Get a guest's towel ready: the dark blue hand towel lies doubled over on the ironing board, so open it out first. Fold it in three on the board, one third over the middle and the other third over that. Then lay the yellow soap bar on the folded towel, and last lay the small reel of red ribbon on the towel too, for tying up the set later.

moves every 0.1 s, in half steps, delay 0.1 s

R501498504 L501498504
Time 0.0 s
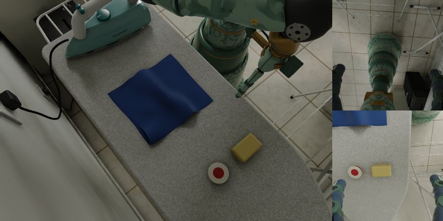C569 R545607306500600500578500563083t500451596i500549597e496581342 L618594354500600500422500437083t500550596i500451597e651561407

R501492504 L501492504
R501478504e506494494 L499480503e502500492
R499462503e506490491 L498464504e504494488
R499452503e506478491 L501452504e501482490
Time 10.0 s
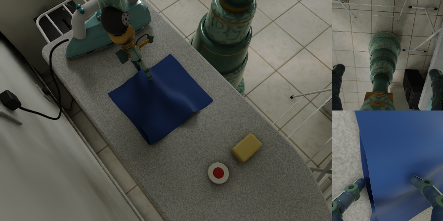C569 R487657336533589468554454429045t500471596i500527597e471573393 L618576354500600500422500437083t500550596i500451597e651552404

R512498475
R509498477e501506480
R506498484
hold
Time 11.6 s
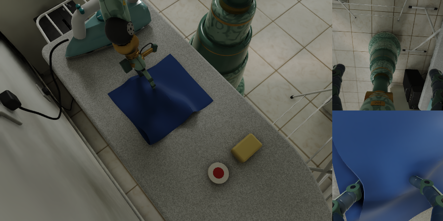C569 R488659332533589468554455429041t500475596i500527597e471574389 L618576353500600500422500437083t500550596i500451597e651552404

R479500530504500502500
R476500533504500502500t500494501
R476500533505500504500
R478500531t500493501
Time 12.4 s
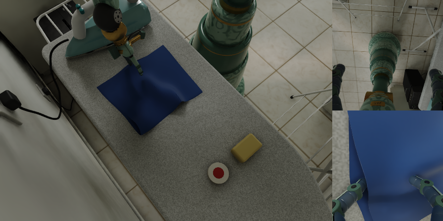C569 R479659343529592473556461427042t500475596i500527597e471573398 L618576354500600500422500437083t500550596i500451597e651551404

R485502522502500503500t500490500e501500509
R490500514e501500504
R496500508t500489500e501500504
Rt500489500e500502500
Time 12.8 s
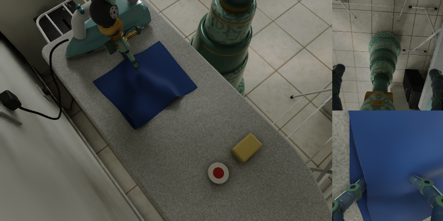C569 R477659346528593474557463426043t500474596i500527597e471572399 L618576354500600500422500437083t500550596i500451597e651552404

Rt500489500
hold
R499498503t500489500
R501494502t500488500
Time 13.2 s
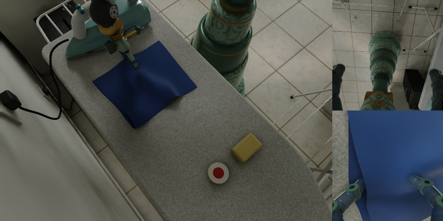C569 R477659346528593474557463426044t500472596i500527597e471572399 L618576354500600500422500437083t500550596i500451597e651552404

R502496496
R506498491
R506500487500500500500t500496500
R506500487t500499500
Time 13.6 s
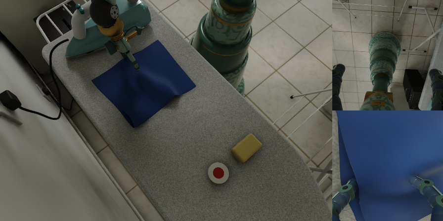C569 R478658344527593475556463426054t500462596i500527597e471571397 L618576354500600500422500437083t500550596i500451597e651552404

R503500491t500503500
Rt500506500
Rt500508501
Rt500509501
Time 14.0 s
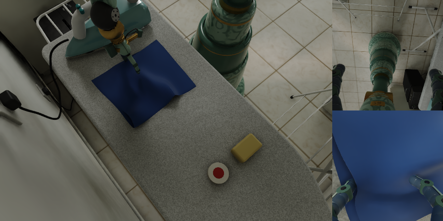C569 R478658343527593475556463426051t500465596i500527597e471571396 L618576353500600500422500437083t500550596i500451597e651552404

Rt500508500
Rt500506500
Rt500502500
hold
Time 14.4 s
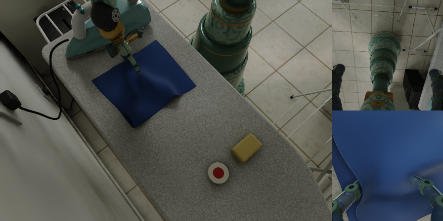C569 R478658343528593475556463426043t500473596i500527597e471572396 L618576354500600500422500437083t500550596i500451597e651552404

Rt500499500
Rt500505500i500495500
R499494506
R496492508t500505500i500495500
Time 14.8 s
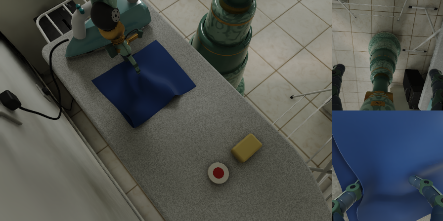C569 R478658343528593475556463426037t500476597i500524597e471571397 L618576354500600500422500437083t500550596i500451597e651552404

R496494508t500505500i500495500
R498498508t500505500i500495500
R497500509t500505500i500495500
R496500508t500505500i500494500
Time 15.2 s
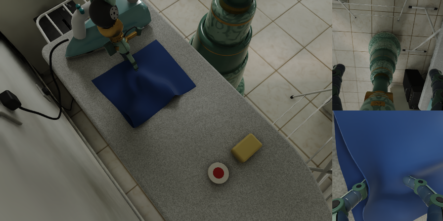C569 R477658344528593475556463426027t500482597i500519597e471571398 L618576354500600500422500437083t500550596i500451597e651552404

R496498508t500505500i500494500
R497498509t500505500i500494500
R497498509t500505500i500494500
R497500507t500505500i500494500
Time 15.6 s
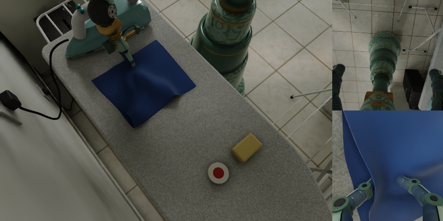C569 R476658346528593475556463426014t500488597i500513597e471571399 L618576354500600500422500437083t500550596i500451597e651552404

R497500507t500505500i500494500
R496498508t500505500i500494500
R496498508t500505500i500494500
R497500507t500506500i500494500
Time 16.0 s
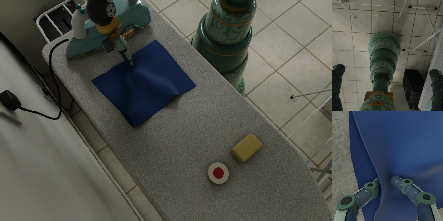C569 R475658347528593475556463426002t500494597i500506597e471572400 L618576354500600500422500437083t500550596i500451597e651552404

R499500506t500506500i500494500
Rt500507499i500492499
Rt500508498i500491498
Rt500510495i500486493
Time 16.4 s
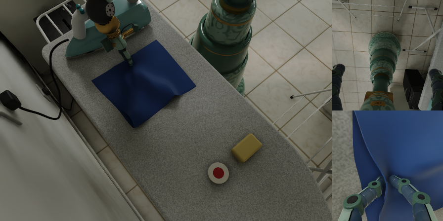C569 R475658347528593475556463426000t500494599i500506599e471572400 L618576354500600500422500437083t500550596i500451597e651552404

Rt500517490i500477486
R501494502504500502500t500522486i500470479
R503486498515498512500e499468462
R504482492522498519500e502448434
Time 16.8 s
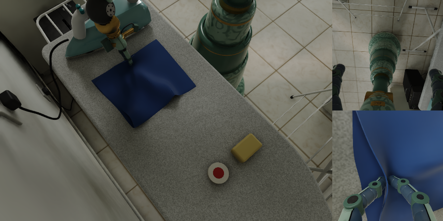C569 R475657347524595479558469425000t500495598i500504598e471568397 L618576354500600500422500437083t500550596i500451597e651552404

R510482489526498521500e509448415
R512484490529498522500i500472480
R515486486529498522500
R516488485528498520500
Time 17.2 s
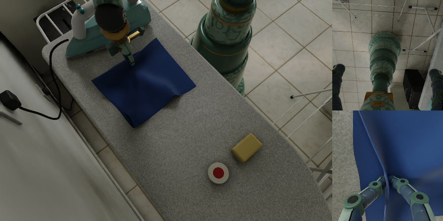C569 R477654344508600500563495422000t500496598i500504598e474558379 L618576353500600500422500437083t500550596i500451597e651552404

R517490482526498521500
R517490482527498523500
R517492482527498523500
R519494478526498521500
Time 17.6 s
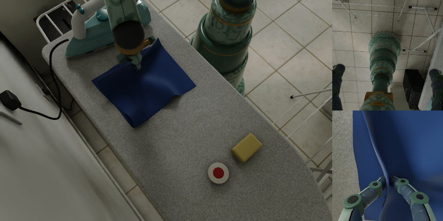C569 R481652340491597520562522425000t500496598i500505599e478558367 L618576354500600500422500437083t500550596i500451597e651552404

R522498476526498521500
R523502473529498522500i500471479
R523504473528498520500
R521506477521498517500
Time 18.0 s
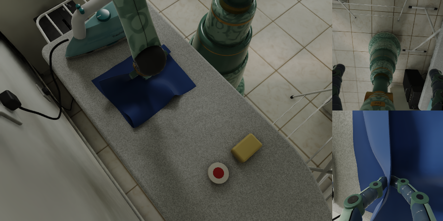C569 R485652334475589540558546433000t500496598i500505599e483567357 L618576353500600500422500437083t500550596i500451597e651552404

R512504490512498511500
hold
hold
hold
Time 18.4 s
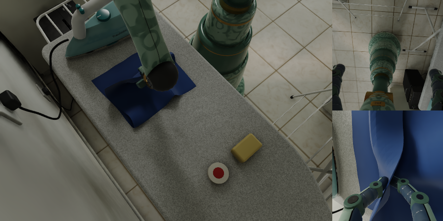C569 R487653332471585544556553436000t500497597i500505599e484570354 L618576354500600500422500437083t500550596i500451597e651552404

hold
hold
hold
hold
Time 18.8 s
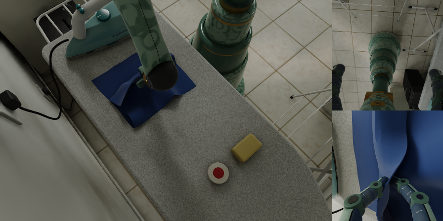C569 R487653332471585544556552436000t500497597i500505599e484570354 L618576354500600500422500437083t500550596i500451597e651552404

hold
hold
hold
hold
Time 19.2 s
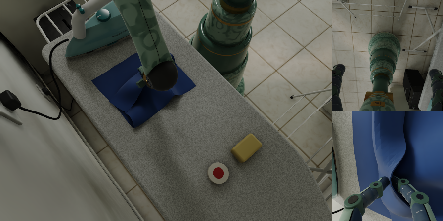C569 R487653332471585544556552436000t500497597i500505599e484570354 L618576354500600500422500437083t500550596i500451597e651552404

hold
hold
hold
hold
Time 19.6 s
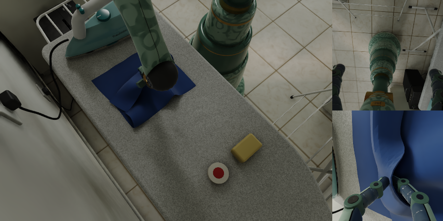C569 R487653332471585544556552436000t500497597i500505599e484570354 L618576354500600500422500437083t500550596i500451597e651552404

hold
hold
hold
hold
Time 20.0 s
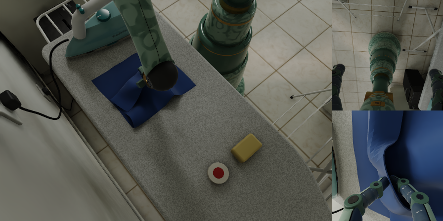C569 R487653332471585544556552436000t500497597i500505599e484570354 L618576354500600500422500437083t500550596i500451597e651552404

hold
hold
hold
R518492481494500494500
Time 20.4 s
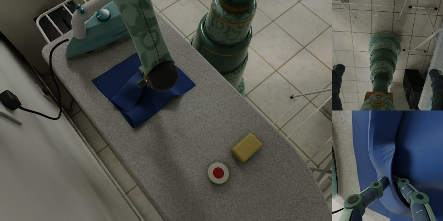C569 R487653332471585544556552436000t500497597i500505599e484570354 L618576354500600500422500437083t500550596i500451597e651552404

R538488456488502489500
R549486439484502487500
R554484433481502486500
R556486432481502486500
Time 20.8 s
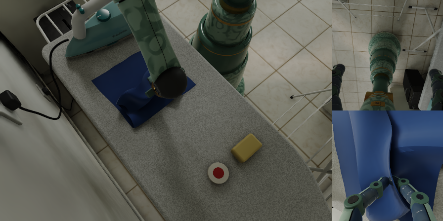C569 R497651320480592535560540430000t500497597i500505599e486573351 L618576353500600500422500437083t500550596i500451597e651552404

R558490431481500486500
R558494431482500488500
R558498431483502489500
R557504429485502488500
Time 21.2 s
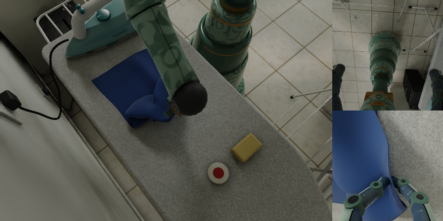C569 R510650304489597523562524425000t500497597i500505599e492579346 L618576354500600500422500437083t500550596i500451597e651552404

R558510431486500490500
R556512432487500492500e559536462
R554514436487500492500
R546518446491500494500
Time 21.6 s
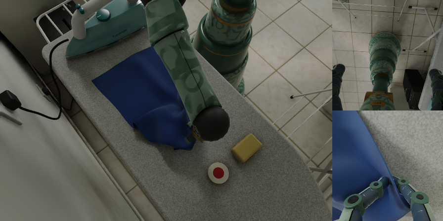C569 R523653288497599514563513424000t500497597i500505599e504587338 L618576353500600500422500437083t500550596i500451597e651552404

R534524461495500496500
R522528476496500498500
R512528490
R504518499
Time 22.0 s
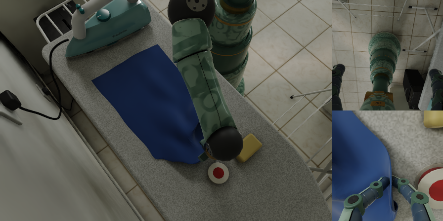C569 R528659281499599511563510423000t500497597i500505599e514593334 L618576353500600500422500437083t500550596i500451597e651552404

hold
hold
hold
hold
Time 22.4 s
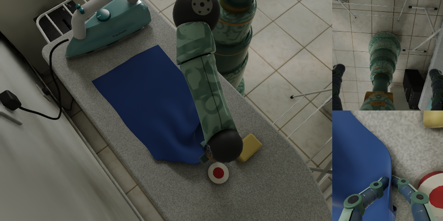C569 R528660281499599511563510423000t500497597i500505599e515593334 L618576354500600500422500437083t500550596i500451597e651552404

R496474508
R492450513
R489440519
R487438520500502500500
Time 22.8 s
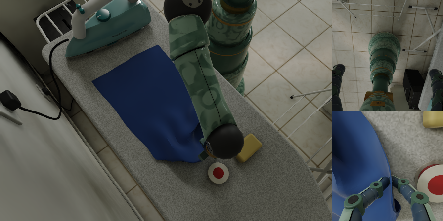C569 R527652283499599511563509423000t500497597i500505599e508588336 L618576353500600500422500437083t500550596i500451597e651552404

R485438522
R487440523
R485442524
R483446525
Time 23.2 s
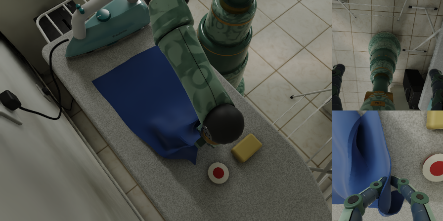C569 R523639287499599511563510423000t500497597i500505599e500582340 L618576354500600500422500437083t500550596i500451597e651552404

R485454524
R489464519
R495480511
hold
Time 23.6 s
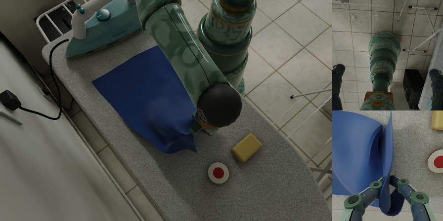C569 R521632290499599511563510423000t500497597i500505599e495578343 L618576354500600500422500437083t500550596i500451597e651552404

hold
hold
hold
hold
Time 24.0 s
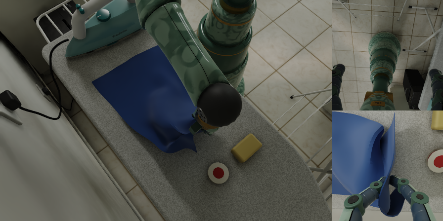C569 R521632290499599511563510423000t500497597i500505599e495578343 L618576353500600500422500437083t500550596i500451597e651552404

hold
hold
hold
hold
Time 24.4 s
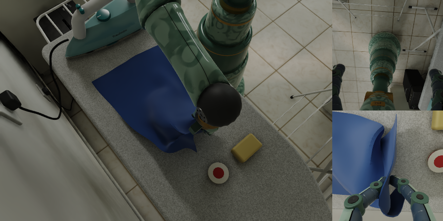C569 R521632290499599511563510423000t500497597i500505599e495578343 L618576354500600500422500437083t500550596i500451597e651552404

hold
hold
hold
hold
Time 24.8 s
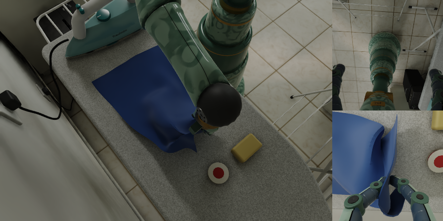C569 R521632290499599511563510423000t500497597i500505599e495578343 L618576354500600500422500437083t500550596i500451597e651552404

R509514492505500508500
R519530478511498517500
R526538471513498520500
R527538472511500521500
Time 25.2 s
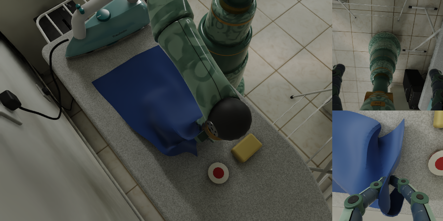C569 R524638286489598518562521424000t500497597i500506599e505584336 L618576353500600500422500437083t500550596i500451597e651552404

R523534477510500519500
R518526483510498515500t500519488
R510514493505498508500
hold
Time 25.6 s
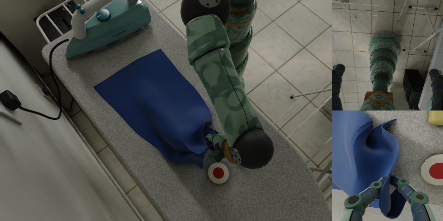C569 R528644282478594525559533427000t500497597i500506599e520588331 L618576353500600500422500437083t500550596i500451597e651552404

hold
hold
hold
hold
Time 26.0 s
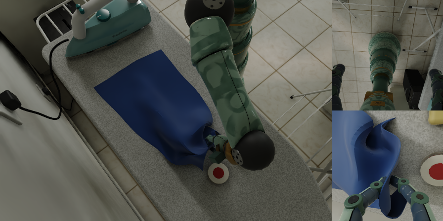C569 R528644282478594524559533427000t500498597i500506599e520589331 L618576354500600500422500437083t500550596i500451597e651552404

R502496506
hold
hold
hold
